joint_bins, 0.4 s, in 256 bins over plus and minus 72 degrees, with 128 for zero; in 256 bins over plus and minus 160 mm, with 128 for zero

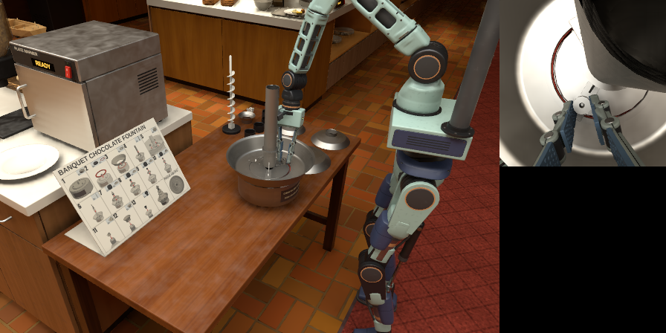R joints 5 48 5 118 33 17 -122, 439 56 138, 0 22 -98, 100 -3 0, 23. Torso joints 451. Base. Camera 151 1313 923, 27 -80 -54, -95 -33 1

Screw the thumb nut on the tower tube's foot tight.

133 126 135 136 147 113 146 33 128 128 128 128
